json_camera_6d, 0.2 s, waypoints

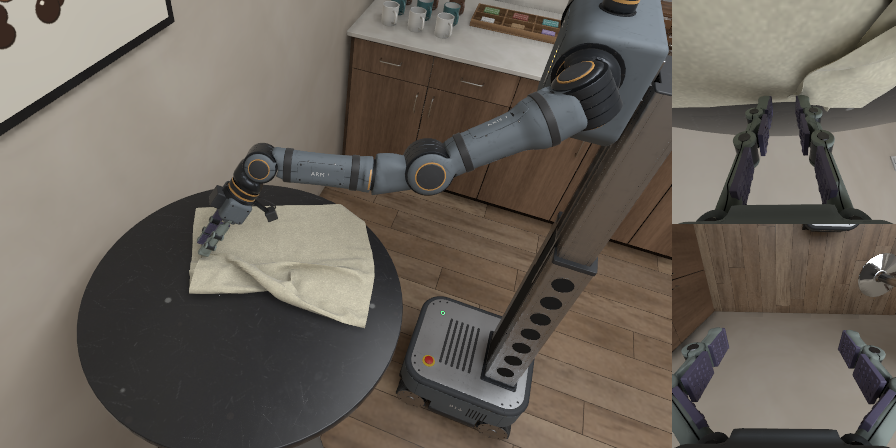R 344 -661 1321, -5 68 73, -38 66 -65, 106. L -280 41 1038, -59 70 40, 27 64 -72, 24. Camera 1908, 5 -68 -73
{"right": {"position": [0.344, -0.661, 1.321], "rotation": [0.925, 0.306, -0.224, -0.376, 0.662, -0.649], "gripper": 0.106}, "left": {"position": [-0.280, 0.041, 1.038], "rotation": [0.761, 0.313, 0.568, 0.274, 0.639, -0.719], "gripper": 0.024}}

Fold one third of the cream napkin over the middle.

{"right": {"position": [0.344, -0.661, 1.322], "rotation": [0.925, 0.307, -0.223, -0.376, 0.662, -0.649], "gripper": 0.106}, "left": {"position": [-0.260, 0.016, 1.026], "rotation": [0.813, 0.257, 0.523, 0.223, 0.692, -0.687], "gripper": 0.027}}
